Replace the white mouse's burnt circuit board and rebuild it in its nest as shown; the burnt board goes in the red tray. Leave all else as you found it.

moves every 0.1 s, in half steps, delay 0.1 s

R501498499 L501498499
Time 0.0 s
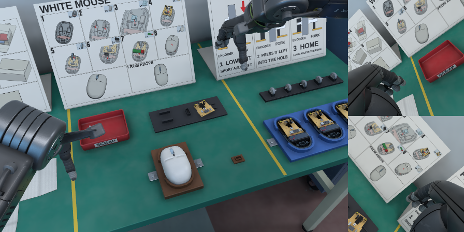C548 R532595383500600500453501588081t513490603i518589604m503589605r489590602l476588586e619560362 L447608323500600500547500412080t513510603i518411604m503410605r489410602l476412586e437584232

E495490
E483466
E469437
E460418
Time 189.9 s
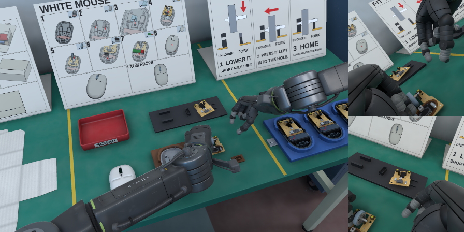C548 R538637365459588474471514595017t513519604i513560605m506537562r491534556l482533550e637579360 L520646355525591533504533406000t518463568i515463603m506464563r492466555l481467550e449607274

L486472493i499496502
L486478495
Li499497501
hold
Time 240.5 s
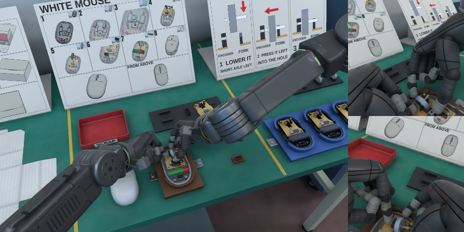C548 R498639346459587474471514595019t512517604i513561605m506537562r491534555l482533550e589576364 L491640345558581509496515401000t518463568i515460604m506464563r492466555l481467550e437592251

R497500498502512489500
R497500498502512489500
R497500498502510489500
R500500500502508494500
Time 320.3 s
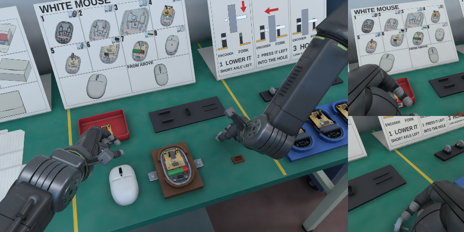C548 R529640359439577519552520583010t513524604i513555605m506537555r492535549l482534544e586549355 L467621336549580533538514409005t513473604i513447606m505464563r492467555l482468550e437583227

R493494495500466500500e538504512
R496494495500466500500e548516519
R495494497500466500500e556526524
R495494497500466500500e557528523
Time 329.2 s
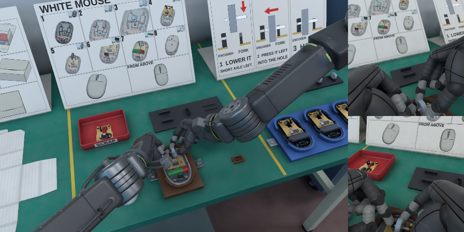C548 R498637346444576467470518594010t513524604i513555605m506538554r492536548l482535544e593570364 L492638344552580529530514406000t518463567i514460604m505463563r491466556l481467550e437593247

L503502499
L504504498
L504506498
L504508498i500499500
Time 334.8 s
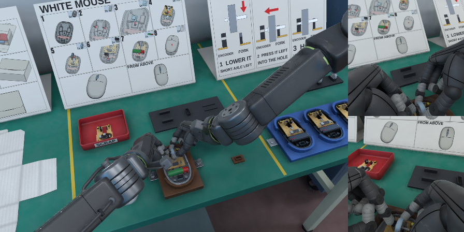C548 R497639346443576469472518594010t513524604i512555605m506537556r492535550l482533546e592571364 L492638344552580529530514406000t518463568i514460605m505463563r491466556l481467550e437593247

Rt501507498i501492498m500500499r499501499l500501499
R498500499t501509498i501491497m500500498r499501498
Rt501510498i501490497l500501498
R497500498t502511498i502489497m500500498r500501498 L506504499
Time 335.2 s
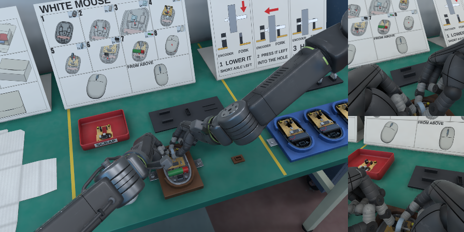C548 R497639347443576469472518594010t513524604i513555605m506537555r491535549l482534545e592571364 L492638344552580529530514406000t518463568i515460604m505463563r491466556l481467550e437593247

Rt502512497i502488497 Li499495501
R497500498m500501498
Rt502511497r500500499l500500499 Li499494502
R497502498 Li499495501
L504506501i499495501
R496502495 L504506501
R501500498 Li499494502
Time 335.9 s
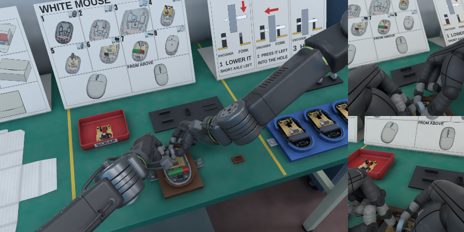C548 R497639346443576469472518594010t512524604i513555605m506538552r491536547l482535543e591571364 L492638344552580529531514406000t518463568i514460604m505463563r491466556l481467550e437593246

Li499495501
Li499494502
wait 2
Li499495501
Rt503514496i502484495
R501502498t504522492i504476490m500499501
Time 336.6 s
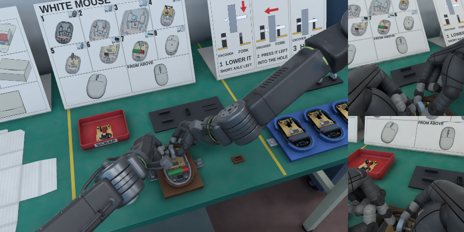C548 R497639346443576469472518594010t512525604i513555605m506538552r491536547l482535543e592571364 L492638344552580529530514406000t518463568i514460605m505463563r491466556l481467550e437593246

Rt504524491i505474489 Li498494502
Rt504525490 Li499495501
Ri503475489
Rm500501499 Li499494501
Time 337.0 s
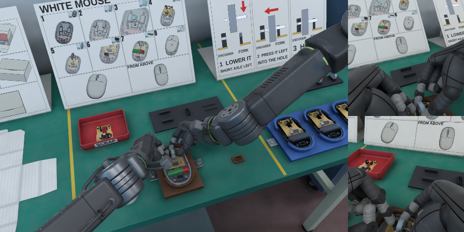C548 R497639346443576469472518594008t513525604i513554605m506537553r491536547l482535543e592571364 L492638344552580529530514406000t518463568i514459605m505463563r491466556l481467550e437593246

L504504501i498491502
R498502499 Li499496502
R497500498 Li499497502
L504506501
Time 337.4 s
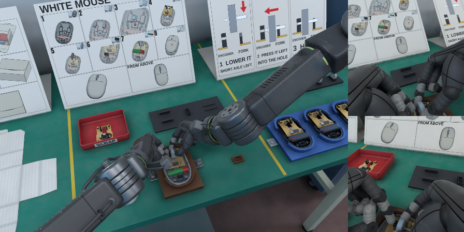C548 R497639346443576469472518594008t513525604i513554605m506538552r491536547l482535543e592571364 L492638344552580529530514406000t518463568i514459605m505463563r491466556l481467550e437593246

R497500498 Li499495501
Li499496501
R497500498 L506504499i499495501
Li499497501
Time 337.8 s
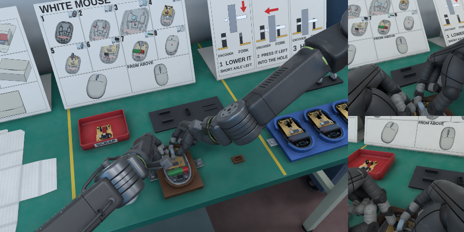C548 R497639346443576469472518594008t513525604i513554605m506538552r491536547l482535543e591571364 L492638344552580529530514406000t518463568i514459605m505463563r491466556l481467550e437593246

R495500497 Li498493502
R495502497 L504504501i499498501
R495502497
hold
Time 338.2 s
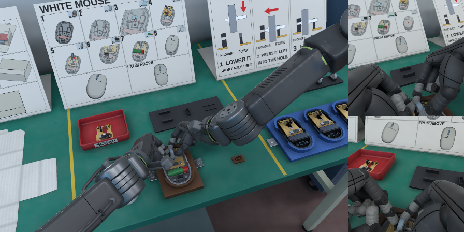C548 R496639346443576469472518594008t512525604i513554605m506538552r491536547l482535543e591571364 L492638344552580529530514406000t518463568i514457605m505463563r491466556l481467550e437593246

R494502498 L503504499
Li500499500
L503506499i499500500
R494502498t507525490
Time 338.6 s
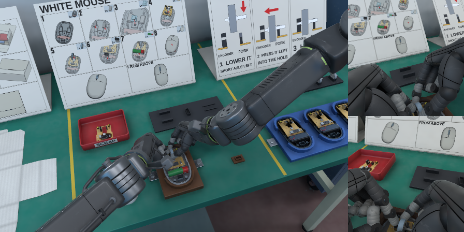C548 R496639346443576469472518594008t512525604i513554605m506538552r491536547l482535543e591571364 L493638344552580529530514406000t518463568i514458605m505463563r491466556l481467550e437593247

hold
Li499500500
R500500500
hold
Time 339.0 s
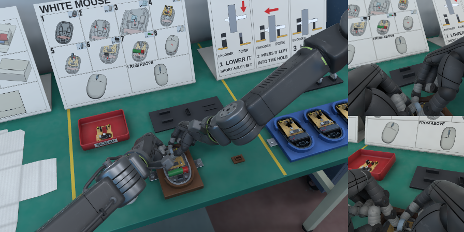C548 R496639346443576469472518594008t513525604i513553605m506538552r491536547l482535543e591571364 L493638345552580529530514406000t518463568i514459605m505463563r491466556l481467550e437593247

R498500499 Li499500500
hold
hold
Li500499500
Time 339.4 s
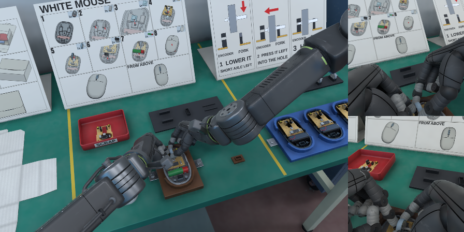C548 R496639346443576468472518594008t514525604i513553605m506538552r491536547l482535543e591571364 L492638345552580529530514406000t518463568i514460605m505463563r491466556l481467550e437593247

hold
R498500499 Li500499500
Li499498500
R500502500
R501502498
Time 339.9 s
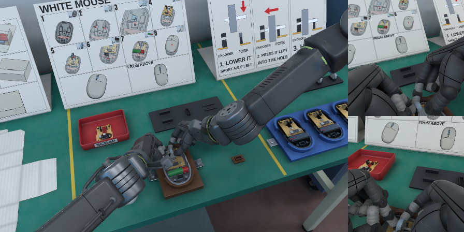C548 R497639346443576468472518594009t514525604i513553605m506538552r491536547l482535543e591571364 L492638345552580529530514406000t518463567i515460604m505463563r491466556l481467550e437593247

L504506498
Rt504526489
Li499497501
hold
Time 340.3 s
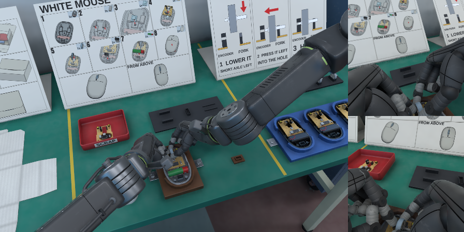C548 R497639346443576468472518594008t514525604i513553605m506538552r491536547l482535543e591572364 L492638345552580529530514406000t518463567i515460604m505463563r491466556l481467550e437593247

hold
Li500499500
Rt503525490
hold
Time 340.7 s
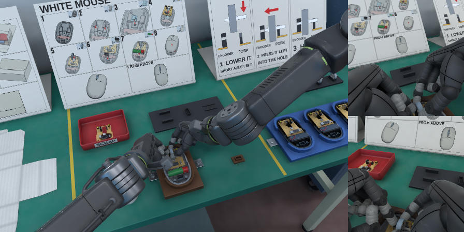C548 R497639346443576469472518594008t514525604i513553605m506538552r491536547l482535543e591572364 L492638344552580529530514406000t518463568i514459605m505463563r491466556l481467550e437593247

L504504498i499497501
Li499496501
Li499497501
R500502500
R502502501 Li500501500
L504506501i500502499
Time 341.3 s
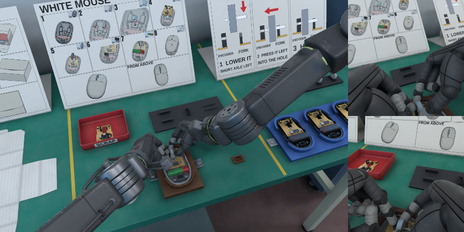C548 R497639346443576469472518594008t514525604i513553605m506538552r491536547l482535543e591572364 L492638344552580529530514406000t518463568i514458605m505463563r491466556l481467550e437593246

R504500501 Li500500499
L504504501i500501500
Li500502500
hold
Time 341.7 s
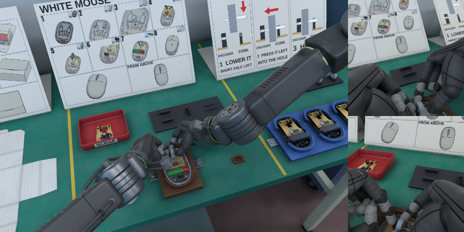C548 R497639346443576468472518594008t514525604i513553605m506538552r491536547l482535543e592572364 L492638345552580529530514406000t518463568i514459605m505463563r491466556l481467550e437594247

L506504499i500502499
Li500501499
hold
L506504499
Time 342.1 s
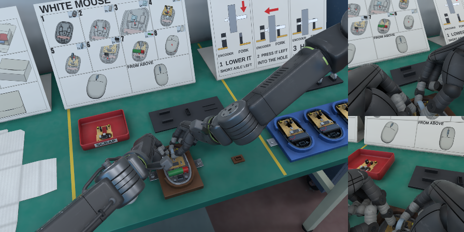C548 R497639346443576469472518594008t514525604i513553605m506538552r491536547l482535543e592572364 L492639345552580529531514406000t518463568i514459605m505463563r491466556l481467550e437594247

Rt501513496i502487496
Rt500499500i500499500 Li500503499
Ri500501500 L507502500i501505499
Rt500499500i500502500 L508504498i501505498
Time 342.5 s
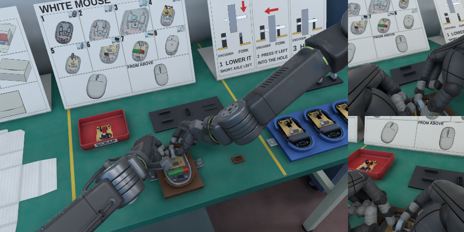C548 R497639346443576469472518594010t514523604i513554605m506538552r491536547l482535543e592572364 L492639345552580529531514406000t518463568i514459604m505463563r491466556l481467550e438594247

Rt501499500i500503500 Li501507497
Rt501499500i500503500
Rt501498500 Li501506498
Rt500498499
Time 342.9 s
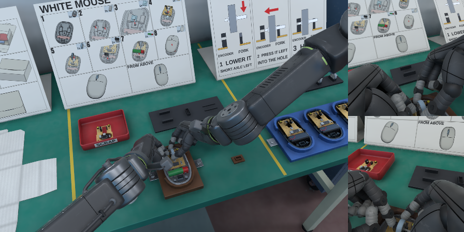C548 R497639346443576469472518594014t514521605i513557605m506538552r491536547l482535543e592572364 L492639345552580529531514406000t518463568i515460604m505463563r491466556l481467550e438594247

L508504498i501508496
Rt499499500m500499504r500498502l501498502 Li501506497
R503498499i500501500m500498506r500498505l500499504
R503494499m499499507r500499504l500499503 Li501505498
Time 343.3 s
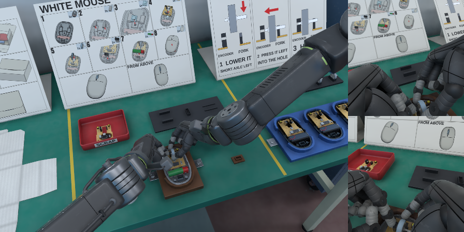C548 R497639346443576469472518594016t514519604i513558605m506538553r492535547l482534543e592572364 L492639345552580529531514406000t518463568i515461604m505463563r491466556l481467550e438594247

R503488499t499501500m499500505l500501504
R504484501m500500504r500500502l501500503
R506482499m500500502l501499503 Li501507497
R507480500m500500502r500500502
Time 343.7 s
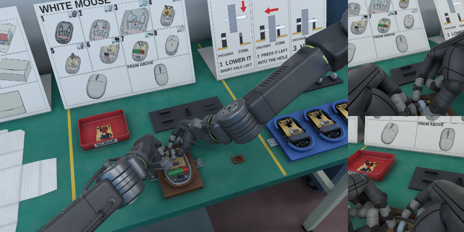C548 R497638347443576469472518594016t513519604i513559605m505536561r492534552l482534548e592571364 L492639345552580529531514406000t518463568i515461604m505463563r491466556l481467550e438594247

R512482501505500503500r500500502 Li502508496
R520488502514500512500l500500501 Li502508496
R529494503521498519500r500500502 L509504497
R535498502525498524500 Li499509496
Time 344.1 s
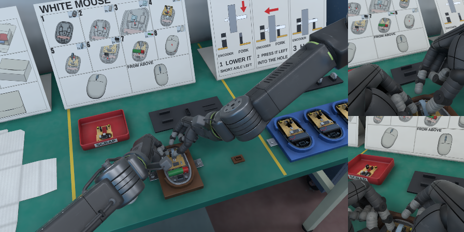C548 R498635347443576470472517595016t513519604i513559605m505536562r492534554l482532550e594570364 L492639345552580529531514406000t518463568i516461604m505463563r491466556l481467550e438594247

R533498498525498524500e553576512 L515502496i498511495
R526498498519500518500e551594506 Li498509496e501504506
R516498501 Li499511494
hold
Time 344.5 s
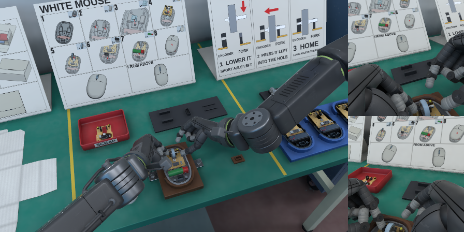C548 R503635347433571480470499595016t513520604i513559605m505536562r492534556l482533550e602580366 L492640345552580529531514406000t518463568i516461604m505463563r491466556l481467550e438594247

Li503511495
L509504497
L511504495
hold
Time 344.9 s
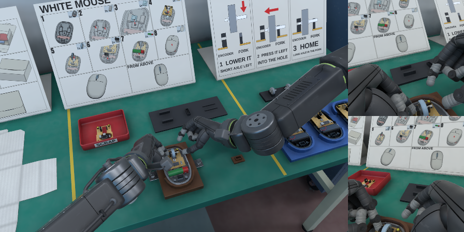C548 R503634348432571482470496595016t513520604i513559605m505536562r492534556l482533550e604585366 L492640345552580529531514406000t518463568i515462604m505463563r491466556l481467550e438594247

L509504497
L509504497
R504498498
Li502510495
R506498499 L511504495
hold
Li503511495
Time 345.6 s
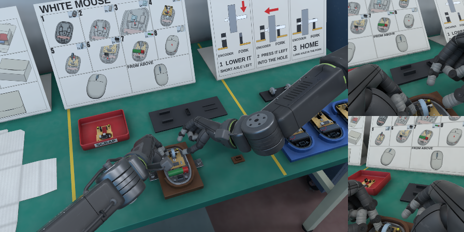C548 R503634348432571482471496595016t513520604i513559605m505536562r492534556l482533550e605585366 L492640345552580529531514406000t518463568i515461604m505463563r491466556l481467550e438595247

R504498498 L509504497i503512494
L509504497
hold
R501500503497500501500 Li503512494
R500502507494500501500 L511504495
R498504511493500500500
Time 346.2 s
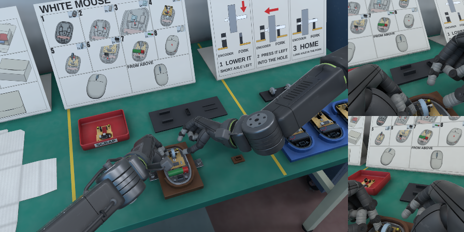C548 R503635348432571481471497596016t513520604i513559605m505536562r492534556l482533550e605585366 L492640345552580529531515406000t518463568i515462604m505463563r491466556l481467550e438595247

R499506512491498499500
R498506513491500499500
R499506512491500499500
R499506512491500499500
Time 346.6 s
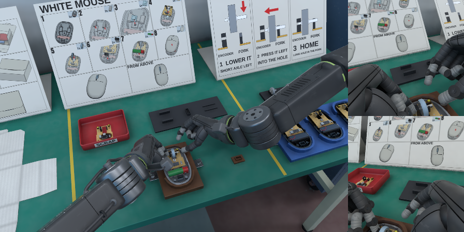C548 R502636350432570477470502595016t513520604i513559605m505536562r492534556l482533550e606585366 L492640345552580529531515406000t518463568i515462604m505463563r491466556l481467550e438595247

R500506510491500499500
R502504508
hold
hold
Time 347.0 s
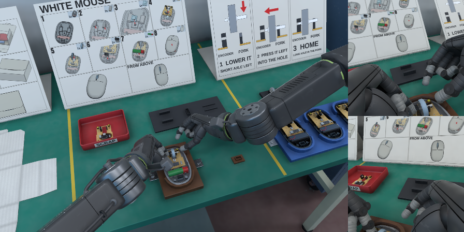C548 R502637352433569474470507595016t513520604i513559605m505536562r492534556l482533550e606585366 L492640345552580529531515406000t518463568i515462604m505463563r491466556l481467550e438595247

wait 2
R503502499
R503504499
R503506499
R501506498
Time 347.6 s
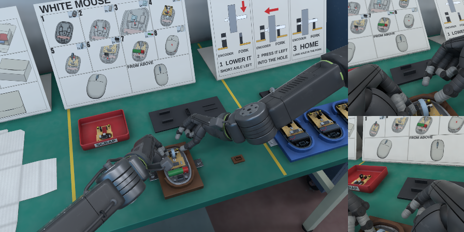C548 R502638352433569474470507595016t513520604i513559605m505536562r492534556l482533550e606585366 L492640345552580529531515406000t518463568i515462604m505463563r491466556l481467550e438595247

R501506498
R501506498
R501506498
R501504498
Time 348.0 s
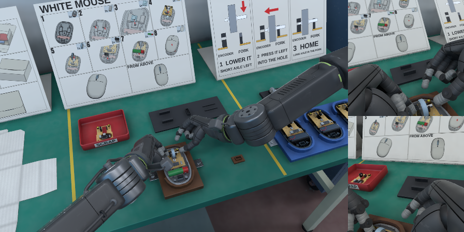C548 R502639352433569474470507595016t513520604i513559605m505536562r492534556l482533550e606586366 L492640345552580529531515406000t518463568i515462604m505463563r491466556l481467550e438595247

R501502498
R501500498
hold
R501500498
R501498498
R499498497
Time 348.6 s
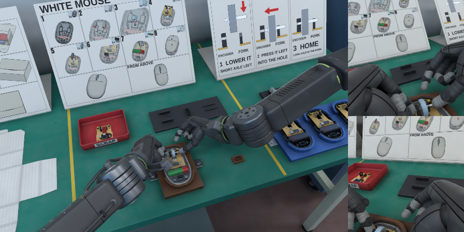C548 R501640352433569474470507595016t513520604i513559605m505536562r492534556l482533550e605587366 L492640345552580529531515406000t518463568i515462604m505463563r491466556l481467550e438595247

hold
hold
R499500497
hold
R503498499t501500501
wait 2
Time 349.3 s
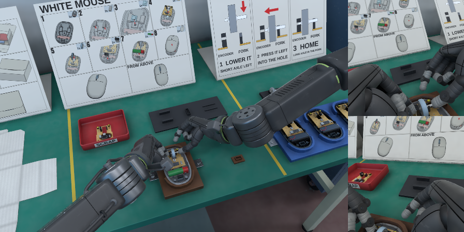C548 R501640352433569474470507595015t512520604i513559605m505536562r492534556l482533550e605587366 L492640345552580529531515406000t518463568i515462604m505463563r491466556l481467550e438595247

hold
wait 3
R501500498
Rt502499499
R499500497
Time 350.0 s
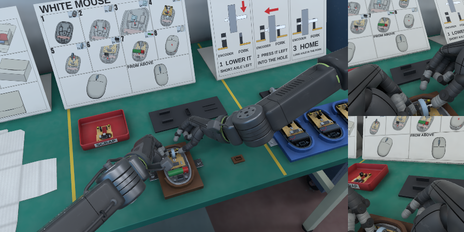C548 R501639352433569474470507595016t512520605i513559605m505536562r492534556l482533550e605586366 L492640345552580529531515406000t518463568i515462604m505463563r491466556l481467550e438595247

hold
R498498499t500500501
Rt500500501
R499498497
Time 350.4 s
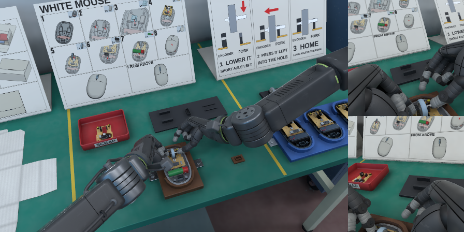C548 R500640352433569474470507595016t513519604i513559605m505536562r492534556l482533550e604587366 L492640345552580529531515406000t518463568i515462604m505463563r491466556l481467550e438595247

R499498497
R498498496
hold
R498500496t502500500
R498500496
R496500495t503500500
R495500497t504500500
hold
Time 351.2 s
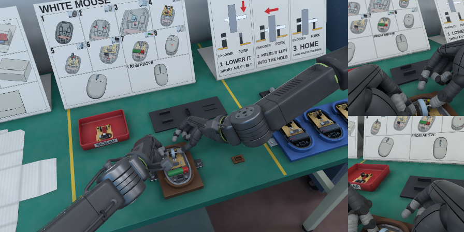C548 R500639352433569474470507595015t510520604i513559605m505536562r492534556l482533550e604586366 L492640345552580529531515406000t518463568i515462604m505463563r491466556l481467550e438595247

R495500497t505500500
hold
Rt506500500
Rt507500501
R496500495
Rt508500501
hold
Rt509499501
hold
R501498498500500500500t510499501
hold
Rt510499500
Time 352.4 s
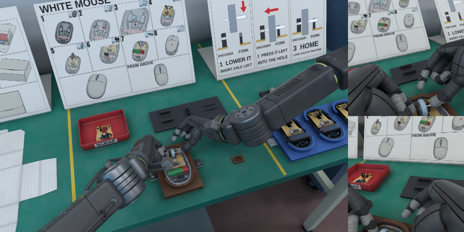C548 R500639352433569474470507595015t511520604i513559605m505536562r492534556l482533550e604586366 L492640345552580529531514406000t518463568i515462604m505463563r491466556l481467550e438595247

hold
Rt509499500
hold
hold
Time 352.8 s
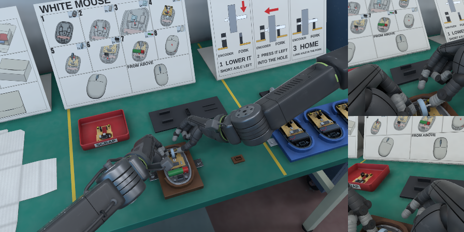C548 R500639352433570473470507595016t513520604i513559605m505536562r492534556l482533550e604586366 L492640345552580529531514406000t518463568i515462604m505463563r491466556l481467550e438595247

hold
R498500496
hold
R497502493
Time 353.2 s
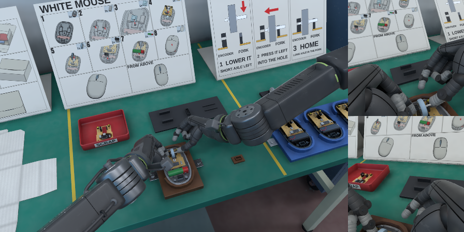C548 R500639352433570473470507595016t513520604i513559605m505536562r492534556l482533550e604586366 L492640345552580529531514406000t518463568i515462604m505463563r491466556l481467550e438595247

L512504496
R496502492
Li503512494
R495500494
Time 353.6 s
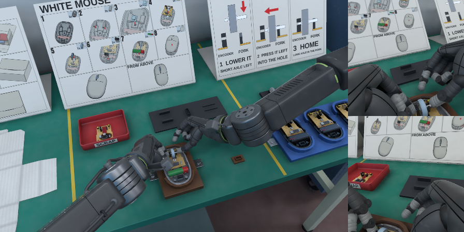C548 R500640352433570473470507595015t513520604i513559605m505536562r492534556l482533550e604586366 L492640345552580529531514406000t518463568i515462604m505463563r491466556l481467550e438595247

R493500495 L514504497
Rt508498501
R492500494 L515506496
Rt509498501
R491502492
R491502492t510497501
R490502490 L517504497
R488502492
hold
R501498498500500500500t511496501 L501498498500500500500
Rt512496501
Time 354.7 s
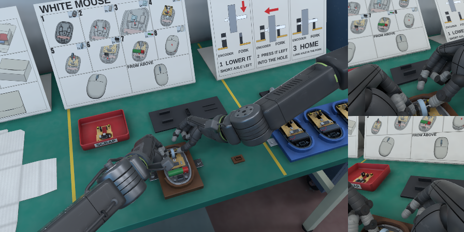C548 R500639352433570473469507595015t511521604i513559605m505536562r492534556l482533550e603586366 L492640345551581529531515406000t518463568i515462604m505463563r491466556l481467550e438595247

hold
hold
hold
Rt507497500
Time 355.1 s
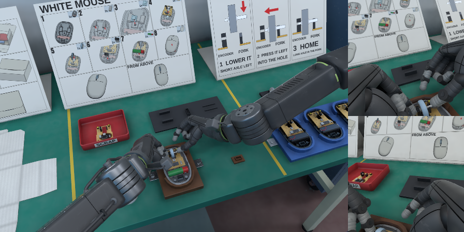C548 R500639353434570473469508595016t515519605i513559605m505536562r492534556l482533550e604586366 L492640346551581530531515406000t518463568i515464603m505463563r491466556l481467550e438595247

Rt506497500
hold
Rt505497500
hold
Rt504497500
hold
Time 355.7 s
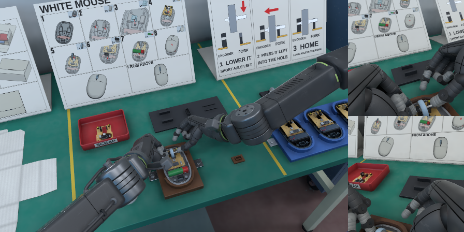C548 R500639353434570473469507595016t515519604i513559605m505536562r492534556l482533550e604586366 L492640346551581530531515406000t518463568i515464603m505463563r491466556l481467550e438595247

R501500496t504497500 L506502495i502509495
Rt504497501
R502500497t503498501
R503500495 L505502496
Rt502497500 Li502510495
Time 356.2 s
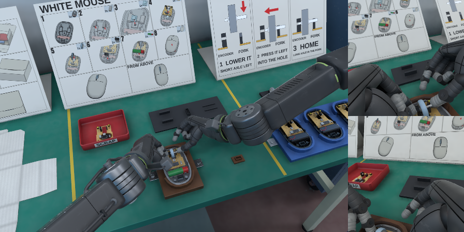C548 R500639353433570473469507595016t515519605i513559605m505536562r492534556l482533550e604586366 L492640345551581530531515406000t518463568i515463603m505463563r491466556l481467550e438595247

R505500496 L505504496i502511495
Rt501497500
R507498497t500498501 Li502510495
Rt499499501
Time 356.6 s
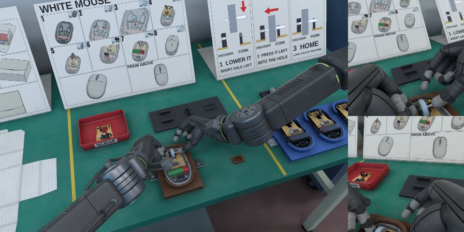C548 R501640352433570473469507595017t516518604i513559605m505536562r492534556l482533550e605587366 L492640345551581530531515406000t518463567i515464603m505463563r491466556l481467550e438595247

Rt498500500
R502498497t498502500 Li502508496
Rt498502499 Li501507496
R503498495
